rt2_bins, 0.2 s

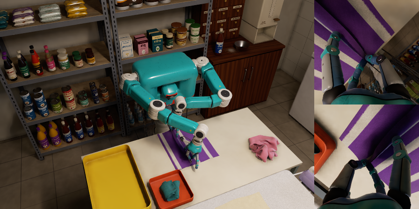R 577 -65 46, 0 -24 -97, 0 97 -24, 0, tips 0 -5 123, 75 0 122, 0 7 123, -75 0 122. L 308 -66 44, 0 -25 -97, 0 -97 25, 0, tips 0 5 122, 76 0 122, 0 -7 122, -75 0 122. Base. Camera 1437 -592 1307, -72 27 -64, 37 93 -2

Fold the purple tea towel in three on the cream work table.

0 128 128 128 128 128 128 234 128 107 135 138 128 123 128 150 137 117 128 122 128 128 128 128 128 128 232 128 147 134 139 128 121 128 107 136 117 128 122 128 128 128
